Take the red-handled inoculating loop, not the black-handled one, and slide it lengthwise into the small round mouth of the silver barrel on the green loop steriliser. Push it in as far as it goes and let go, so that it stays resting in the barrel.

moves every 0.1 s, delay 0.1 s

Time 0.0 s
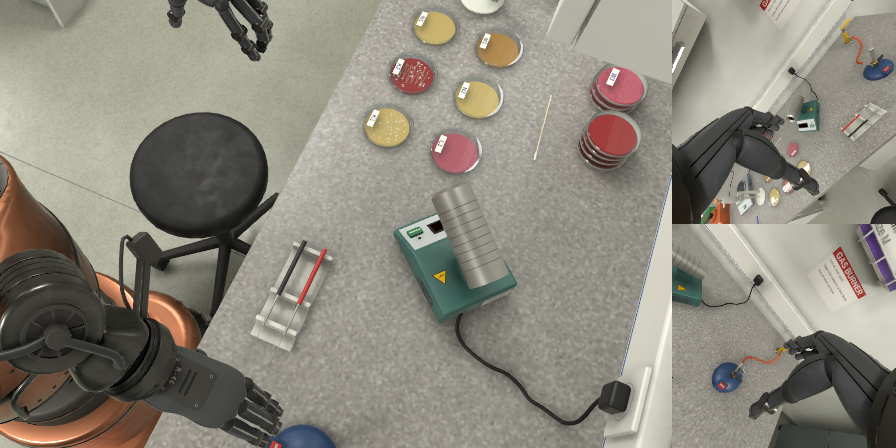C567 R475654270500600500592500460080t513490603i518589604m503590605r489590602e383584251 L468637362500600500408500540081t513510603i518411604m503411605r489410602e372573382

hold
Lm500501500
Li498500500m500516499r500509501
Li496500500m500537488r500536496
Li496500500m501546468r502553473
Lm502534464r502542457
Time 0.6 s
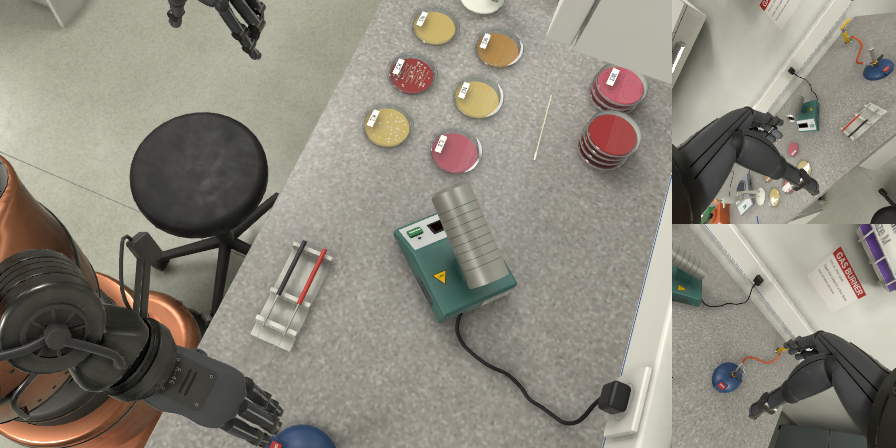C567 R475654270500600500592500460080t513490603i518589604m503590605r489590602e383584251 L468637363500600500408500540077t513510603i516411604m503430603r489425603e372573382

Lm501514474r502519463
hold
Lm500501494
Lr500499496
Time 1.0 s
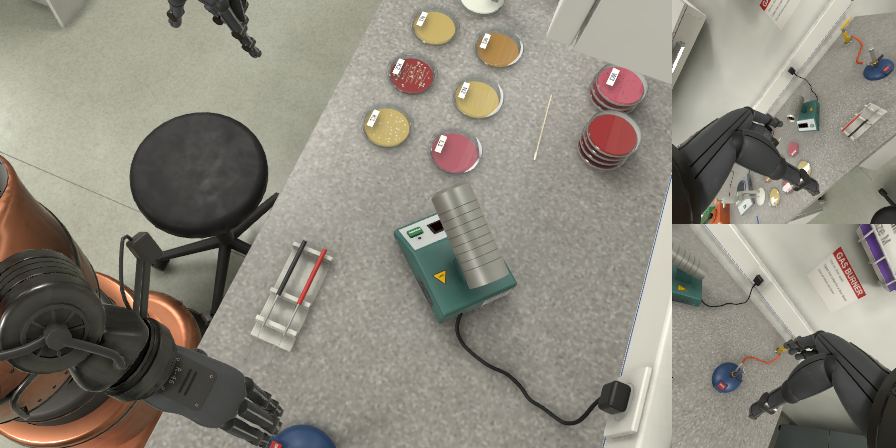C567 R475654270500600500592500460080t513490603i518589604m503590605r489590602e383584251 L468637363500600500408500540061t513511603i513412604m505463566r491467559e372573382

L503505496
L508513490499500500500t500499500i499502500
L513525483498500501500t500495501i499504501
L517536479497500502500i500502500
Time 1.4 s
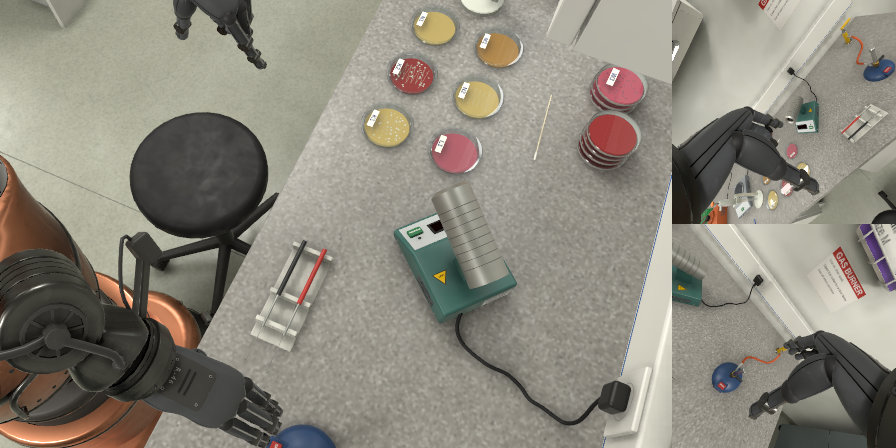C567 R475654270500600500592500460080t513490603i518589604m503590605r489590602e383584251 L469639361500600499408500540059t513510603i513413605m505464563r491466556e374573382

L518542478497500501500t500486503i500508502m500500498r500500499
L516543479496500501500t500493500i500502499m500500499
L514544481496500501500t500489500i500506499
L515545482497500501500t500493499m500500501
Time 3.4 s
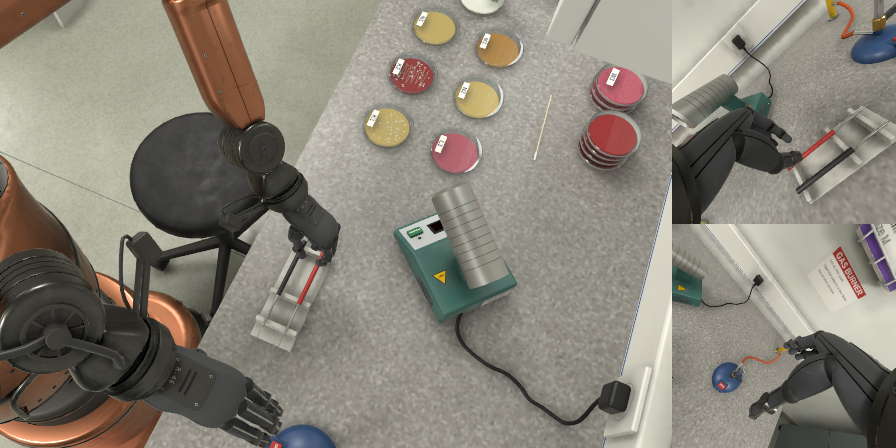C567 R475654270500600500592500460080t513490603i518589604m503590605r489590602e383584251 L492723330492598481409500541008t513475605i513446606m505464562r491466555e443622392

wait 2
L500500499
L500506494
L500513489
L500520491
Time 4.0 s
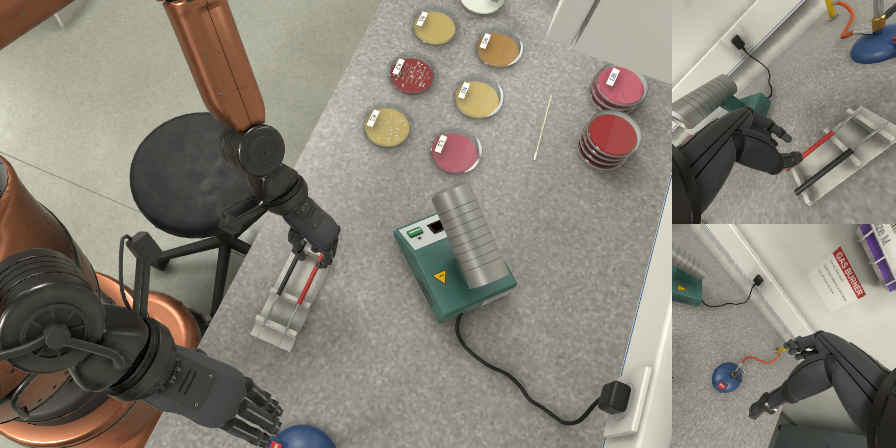C567 R475654270500600500592500460080t513490603i518589604m503590605r489590602e383584251 L492725329492598481409500541009t513476605i513446605m505464562r491466555e444624392

L499525495
L499521499
L499514500
L499508500e500512505
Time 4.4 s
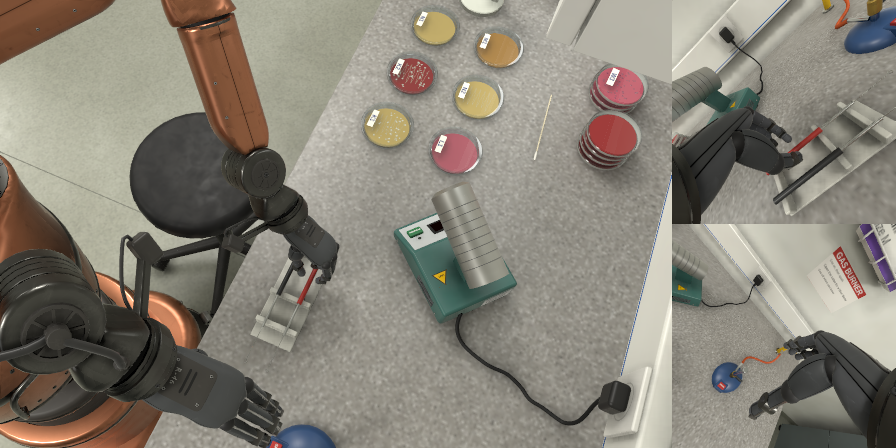C567 R475654270500600500592500460080t513490603i518589604m503590605r489590602e383584251 L492734326491598481409500541009t513476605i513446605m505464562r491466555e447633391

Le499507504
L500501501
hold
hold
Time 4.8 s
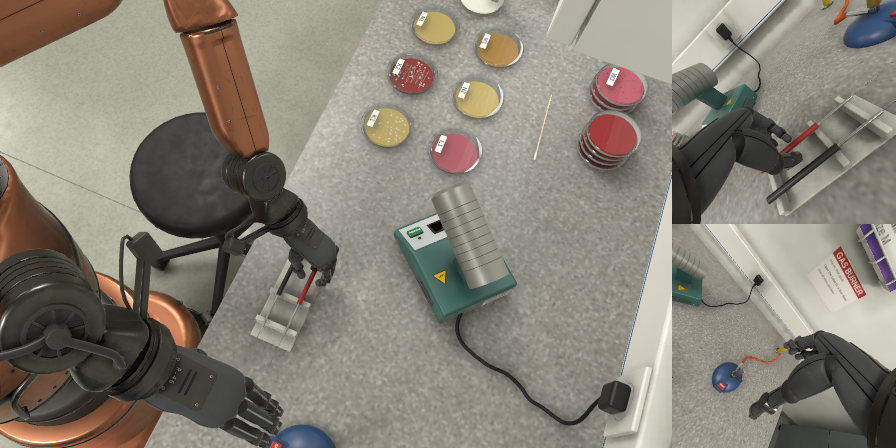C567 R475655270500600500592500460080t513490603i518589604m503590605r489590602e383584251 L492736326492598481409500541009t513476605i513446605m505464562r491466555e447636392

Lt500495500i500504500
hold
Lt500495500i500504500
Lt500495500i500505500
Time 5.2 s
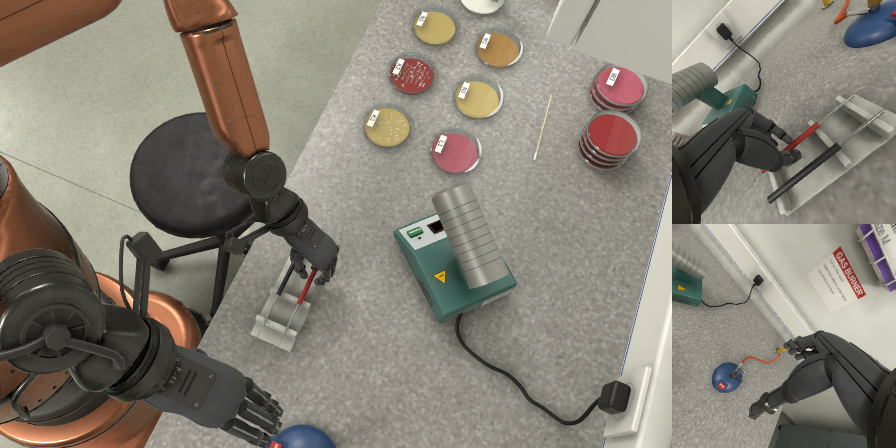C567 R475654270500600500592500460080t513490603i518589604m503590605r489590602e383584251 L492736327492598481409500541003t513472605i513449605m505464562r491466555e447636392

Lt500495500
Lt500495500i501505500
Lt500497499i500503499
Lt500494497i501506497m500500498r500500498
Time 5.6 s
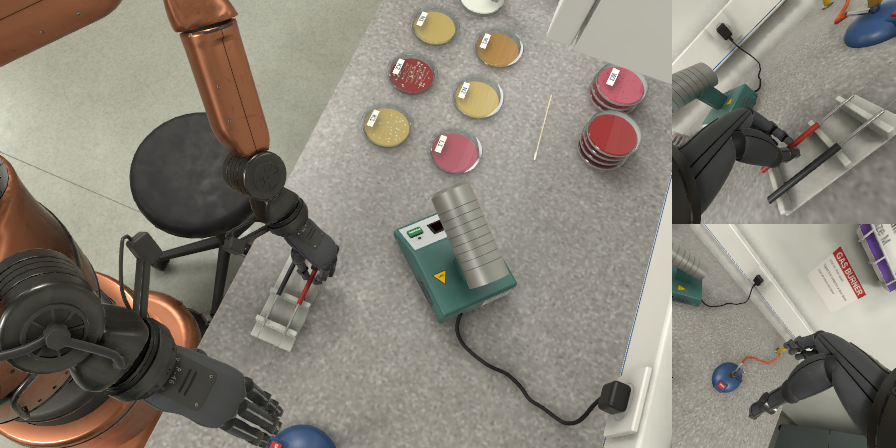C567 R475654270500600500592500460080t513490603i518589604m503590605r489590602e383584251 L492736327492598481409500541000t513469605i513451606m505464562r491466555e447636392

Lm500500497
Lt501492498i501508498r500500498
L499499500m500500497r500500498
L499496500r500500498
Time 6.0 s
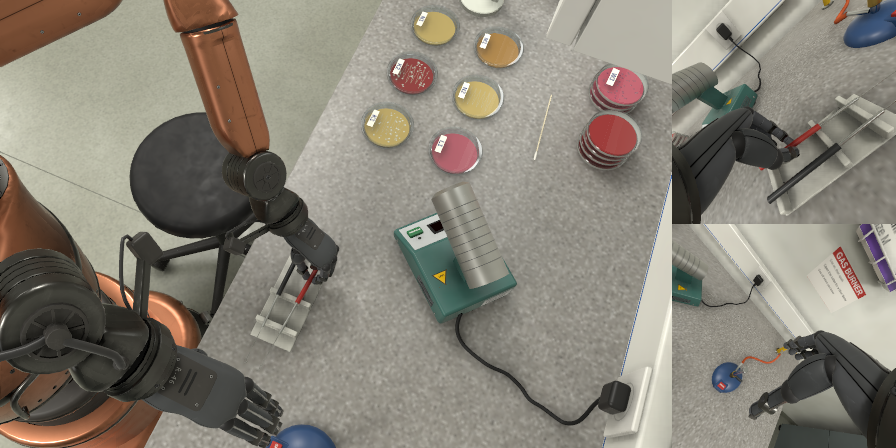C567 R475654270500600500592500460080t513490603i518589604m503590605r489590602e383584251 L492736326492598481409500541000t512468604i513452606m505464559r491466553e447636392

L500491500
L500484499m500500498r500500498
L500478500
L500475500
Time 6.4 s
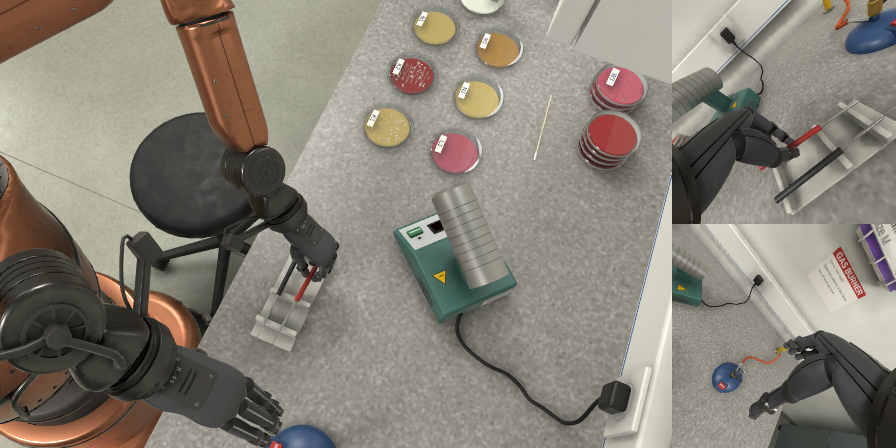C567 R475654270500600500592500460080t513490603i518589604m503590605r489590602e383584251 L492731326492598481409500541000t512468605i513452606m505463557r491466551e446632392

L499477500r500499499
L499484500
L500491500
hold
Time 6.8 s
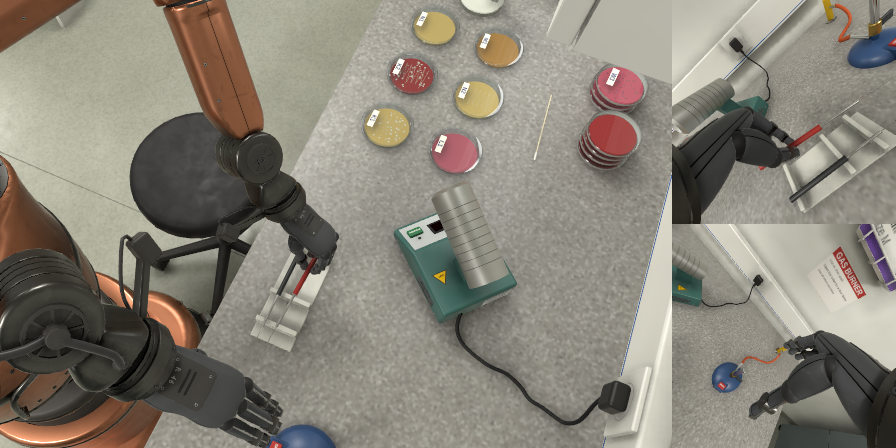C567 R475654270500600500592500460080t513490603i518589604m503590605r489590602e383584251 L492723326492598481409500541000t512468605i513452606m505463556r491465550e444623390

hold
hold
L503490508
L506480516
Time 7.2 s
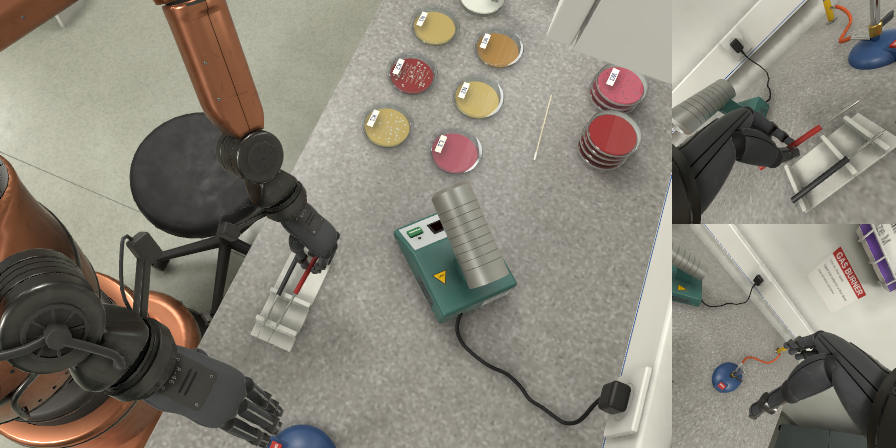C567 R475654270500600500592500460080t513490603i518589604m503590605r489590602e383584251 L492723326492598481409500541000t512468605i513452606m505463556r491465550e444622390

L509473526501497500500
L510471534502493500500
L512470538503488500500
L512472540504484500500
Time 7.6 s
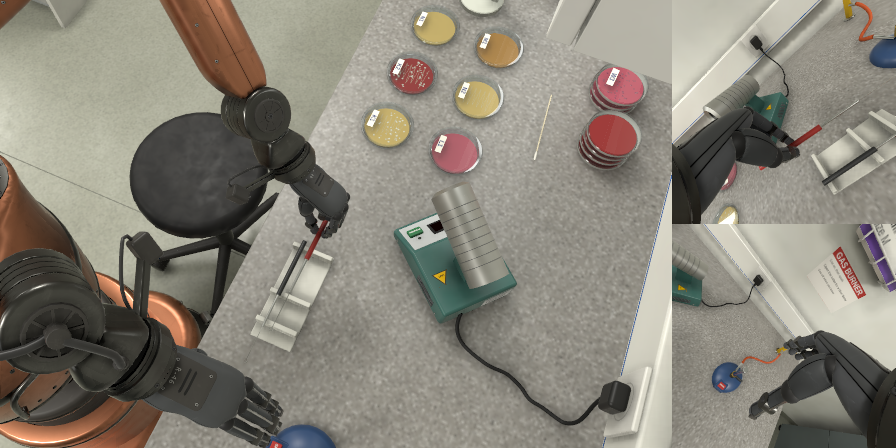C567 R475654270500600500592500460080t513490603i518589604m503590605r489590602e383584251 L496711339493598482406499534000t512468605i513452606m505463556r491465550e438611390

L513474540505482500500
L513477541505481500500
L515478542506481500500
L516480542506482500500e497482473
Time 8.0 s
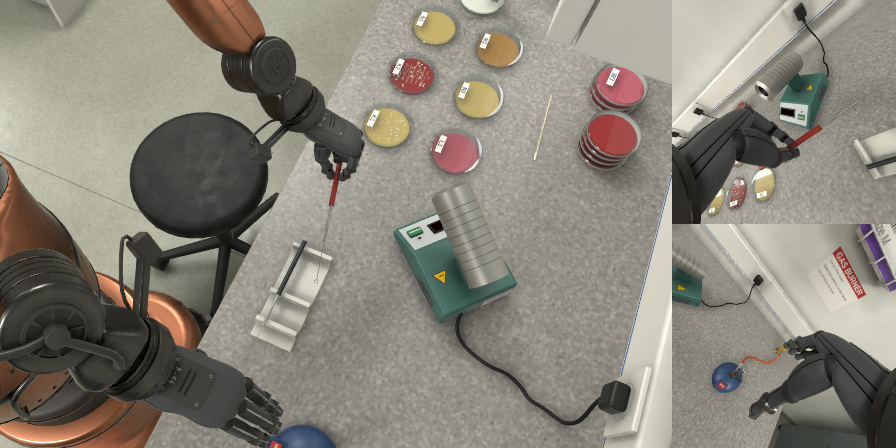C567 R475654270500600500592500460080t513490603i518589604m503590605r489590602e383584251 L502702354497599487401498511000t512468605i513452606m505463556r491465550e432598384

L516482537505484500500
L514486532504486500500
L513487529504487500500
L516487531505486500500e512503455
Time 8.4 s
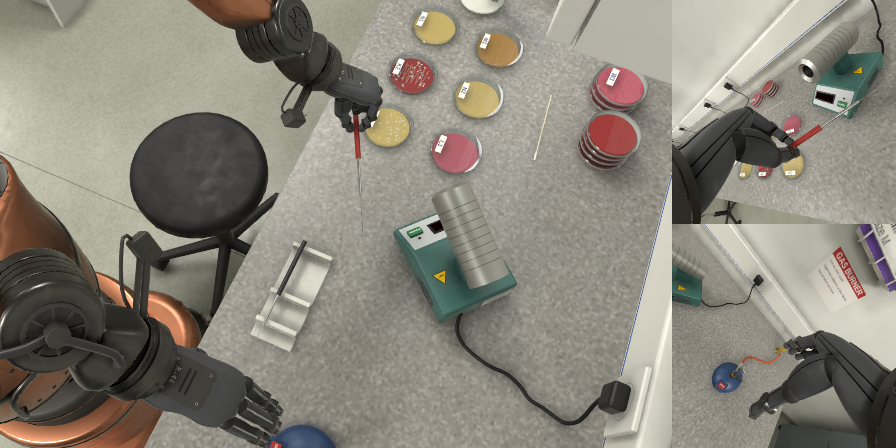C567 R475654270500600500592500460080t513490603i518589604m503590605r489590602e383584251 L509694370499600493401498487000t512468605i513452606m505463556r491465550e432592371

L520486533505485499500e515511457
L521489533505485500500e519519458
L523491527504486500500e521526461
L520494520504489500500e518526471
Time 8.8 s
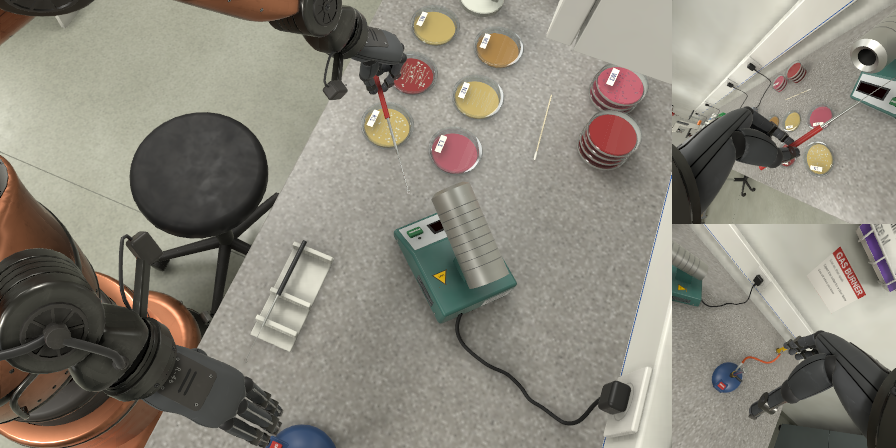C567 R475654270500600500592500460080t513490603i518589604m503590605r489590602e383584251 L518688385500600500407500464000t512469605i513452606m505463556r491465550e438596352

L515496513503492499500e513521481
L509497507502495499500
L504499504501497500500
L501500502t502492498
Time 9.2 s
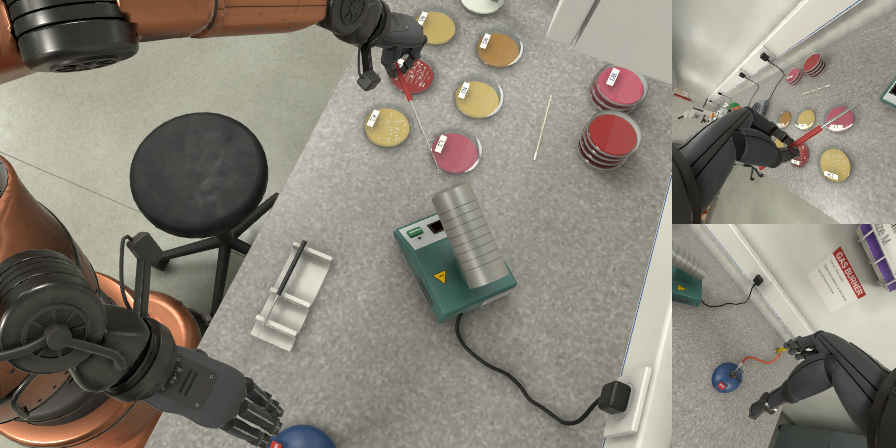C567 R475654270500600500592500460080t513490603i518589604m503590605r489590602e383583251 L524687390501600503411502454000t512469605i513452606m505463556r491465550e444605342

hold
hold
L501500495
L504500490500500499500
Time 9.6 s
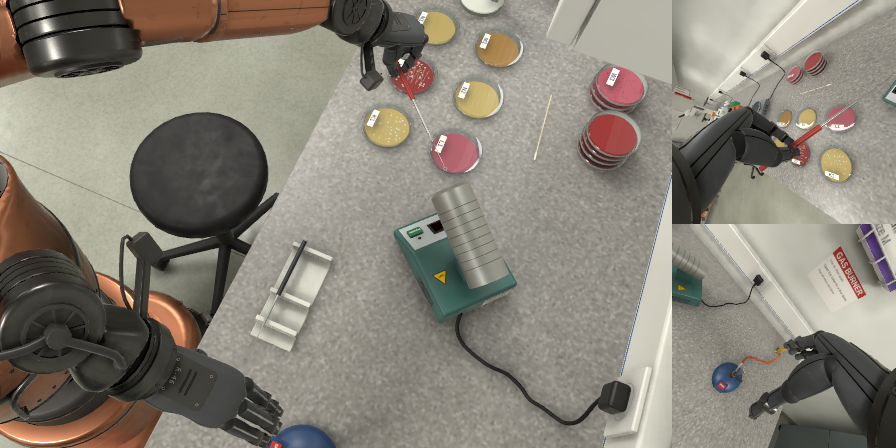C567 R475654270500600500592500460080t513490603i518589604m503590605r489590602e383583251 L524687390500600503411502454000t513468605i513452606m505463556r491465550e444606342

L506502486
L507504484
L508507480499500500500
L509508477
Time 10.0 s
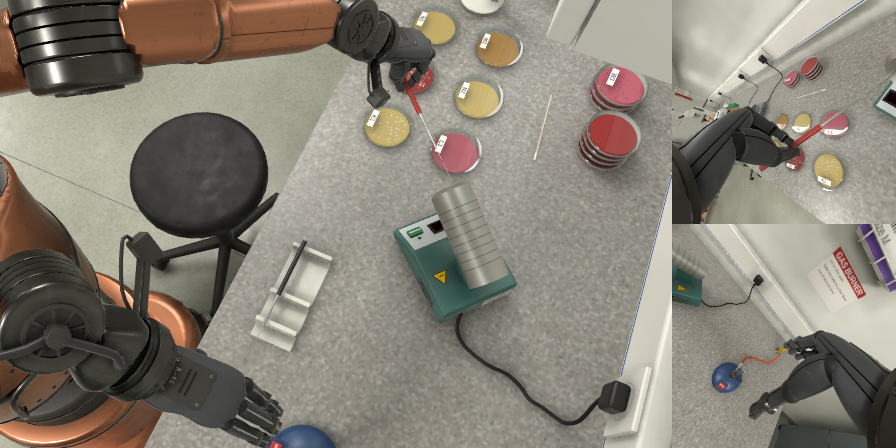C567 R475654270500600500592500460080t513490603i518589604m503590605r489590602e383583251 L527689384501600503411502454000t513468605i513452606m505463556r491465550e445608338

L511508476
L512508475499500499500
L511509475
L510511476498500499500
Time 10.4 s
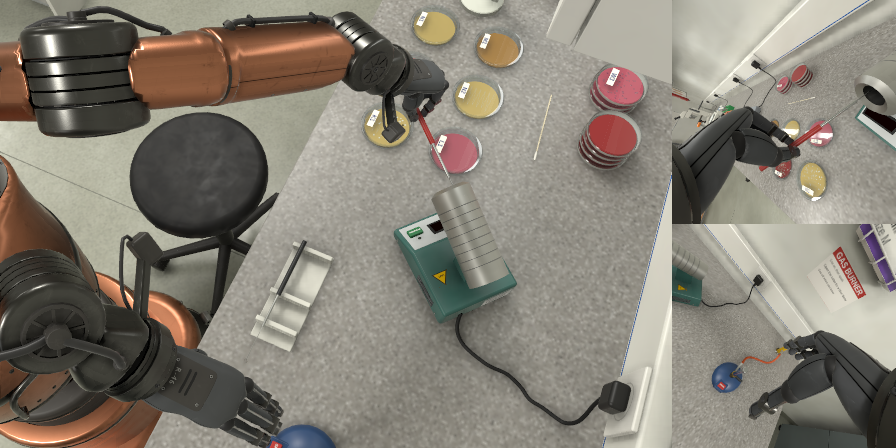C567 R475654270500600500592500460080t513490603i518589604m503590605r489590602e383583251 L532692373502600501411502454000t513468605i513452606m505463556r491465550e446614331

L510512477497500498500
L511512477496500498500
L510510479497500499500
L509508482
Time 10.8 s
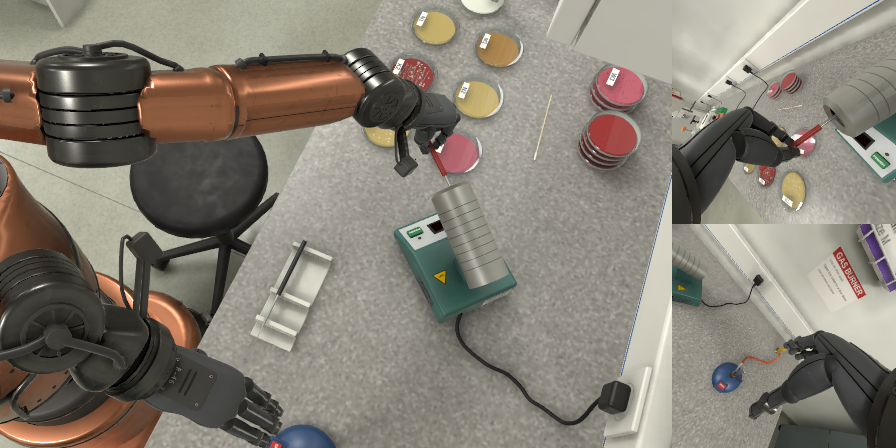C567 R475654270500600500592500460080t513490603i518589604m503590605r489590602e383583251 L537698363503600497411502453000t513468605i513452606m505463556r491465550e447620327

L506505486499500499500
L504504489
L503502493
L502502496
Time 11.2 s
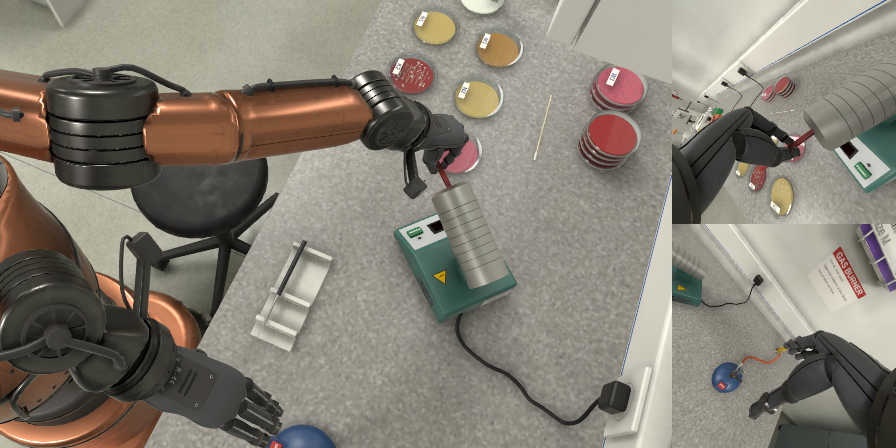C567 R475654270500600500592500460080t513490603i518589604m503590605r489590602e383583251 L539700357504600496412502453000t513468605i513452606m505463556r491465550e448624324

L501501497
hold
L500499499
hold
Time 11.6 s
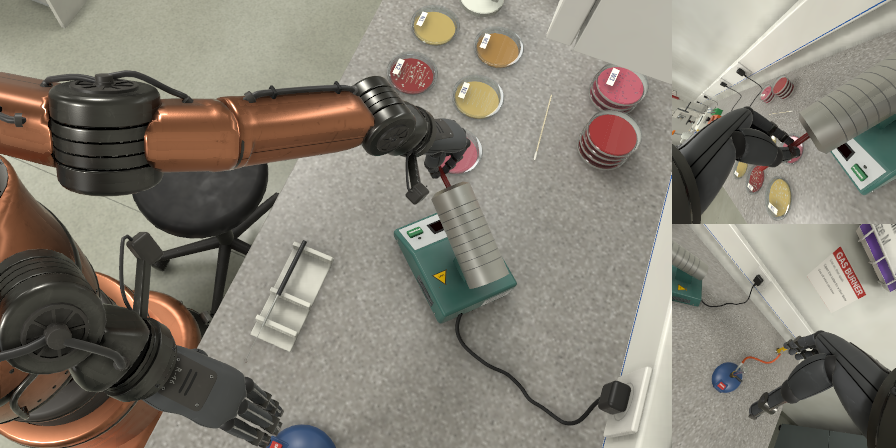C567 R475654270500600500592500460080t513490603i518589604m503590605r489590602e383583251 L540700356504600496412502453000t513468605i513452606m505463556r491465550e448626324

hold
L500500500
L500500499t501494498i501506498
Lt500498499i500502499
Lt500501500i500499500
Lt500503500i499497500
Lt500505500i499495500
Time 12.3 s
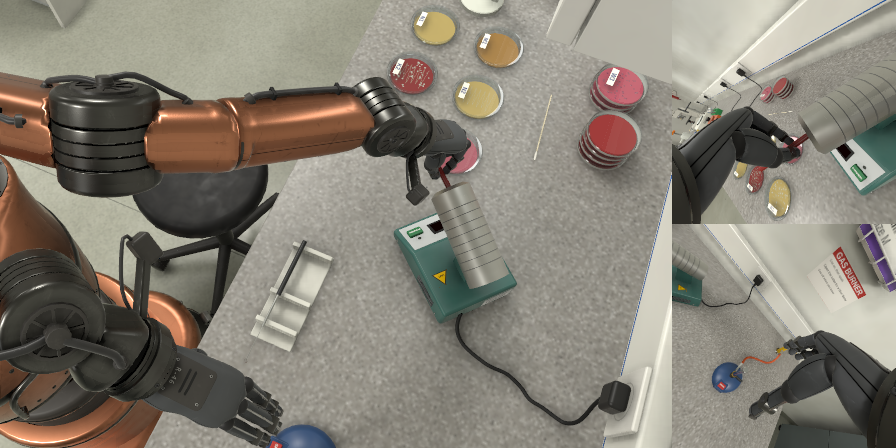C567 R475654270500600500592500460080t513490603i518589604m503590605r489590602e383583251 L540701356504600496412502453000t513470605i513451606m505463556r491465550e448626324

Lt500516499i499485499m500500502r500501503
Lt500513499i500487499m500501503r500501504
Li500492500m500501503r500501504
Li500498500m500500504r500500503
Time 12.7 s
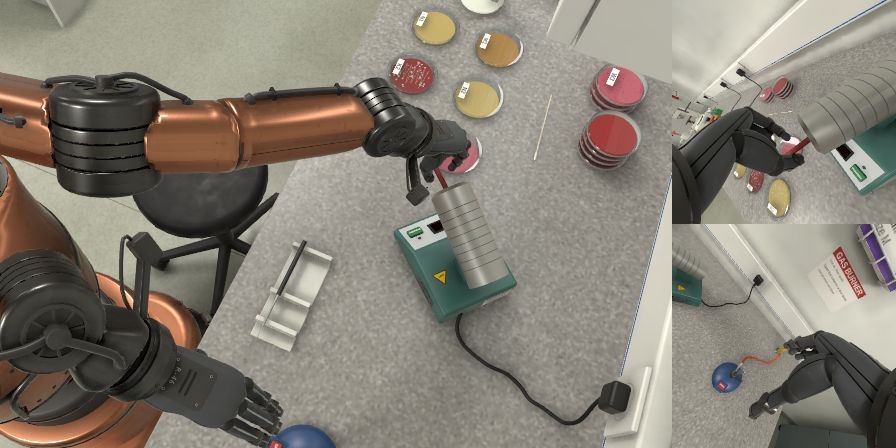C567 R475654270500600500592500460080t513490603i518589604m503590605r489590602e383583251 L540701355504600496412502453018t513482605i512439605m505464558r491466552e448626324

hold
L500498500
L501488499m500499501
L501477498t500499500
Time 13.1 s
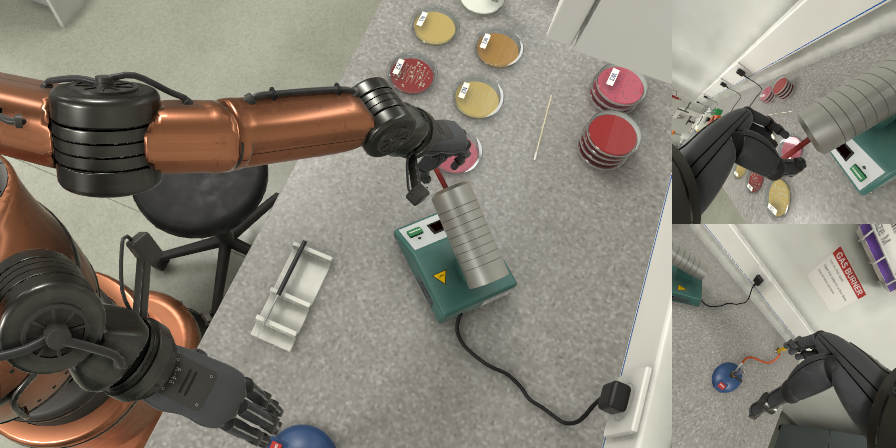C567 R475654270500600500592500460080t513490603i518589604m503590605r489590602e383583251 L540700356504600496412502453022t513485604i513437605m505464562r491466555e448626324

L500465500e494488497
L498458505
L495461510
L493469514
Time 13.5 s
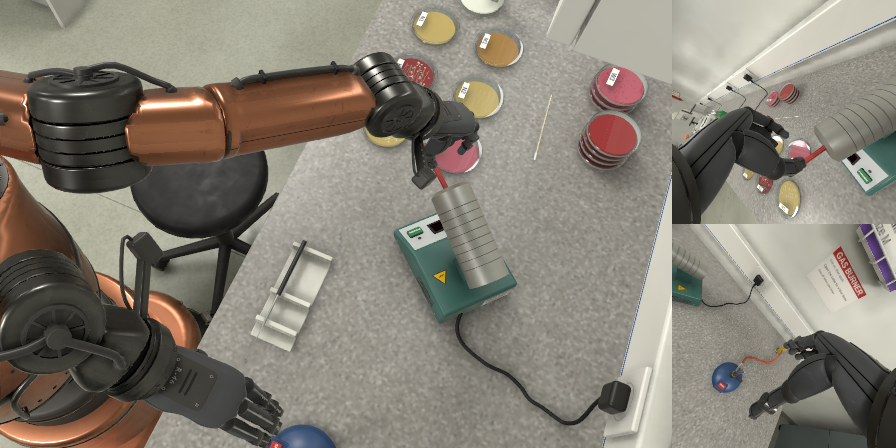C567 R475655270500600500592500460080t513490603i518589604m503590605r489590602e383584251 L540687356504600496412502453021t513484604i513437605m505463562r491466555e445620323

L493480513
L495487510
L497492506
L498496503
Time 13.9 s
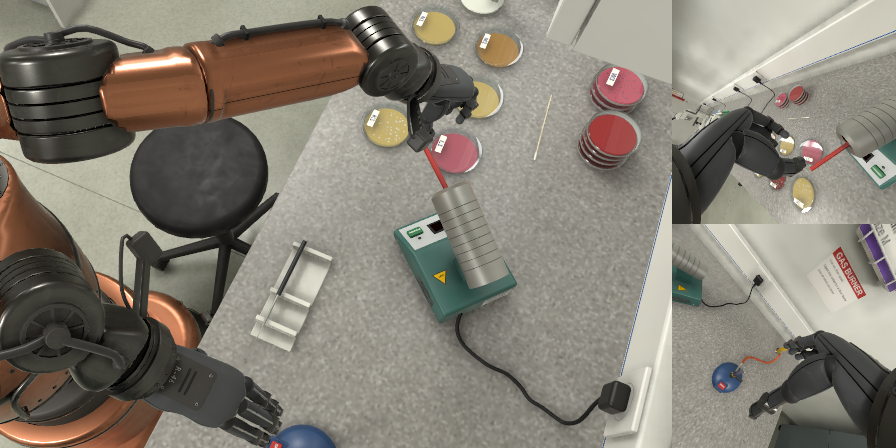C567 R475654270500600500592500460080t513490603i518589604m503590605r489590602e383584251 L538678361504600496412502453021t513484604i513437605m505463562r491466555e443613326

L499498501
hold
hold
hold
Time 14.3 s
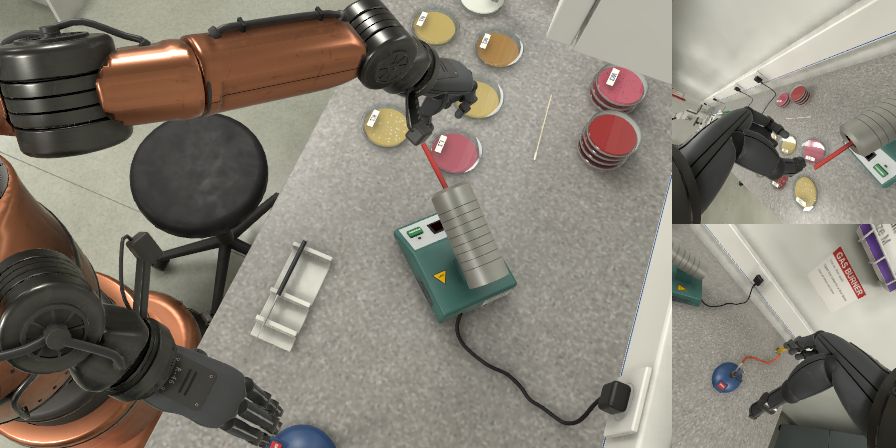C567 R475654270500600500592500460080t513490603i518589604m503590605r489590602e383584251 L537676362504600496412502453021t513484604i513437605m505463562r491466555e443613326

hold
hold
hold
hold
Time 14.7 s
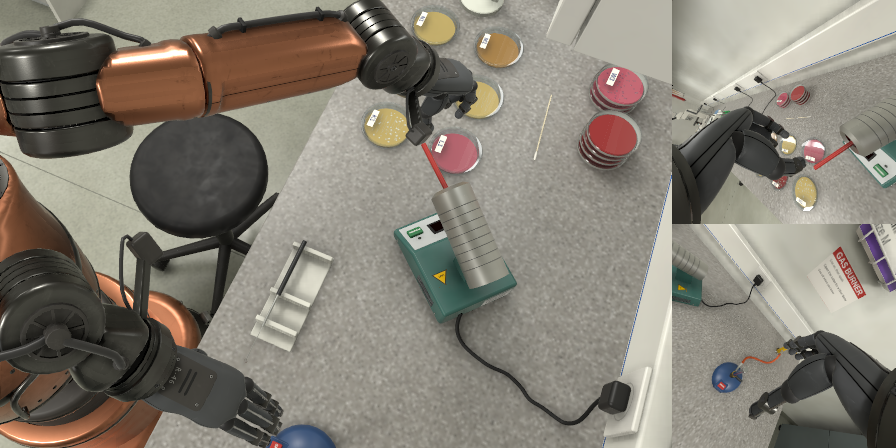C567 R475654270500600500592500460080t513490603i518589604m503590605r489590602e383584251 L537676362504600496412502453021t513484604i513437605m505463562r491466555e443613326

hold
hold
hold
hold
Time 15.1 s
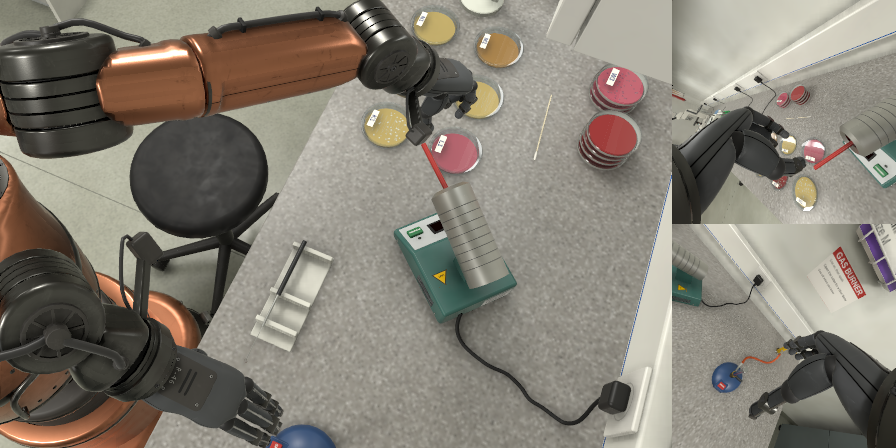C567 R475654270500600500592500460080t513490603i518589604m503590605r489590602e383584251 L537676362504600496412502453021t513484604i513437605m505463562r491466555e443613326

done
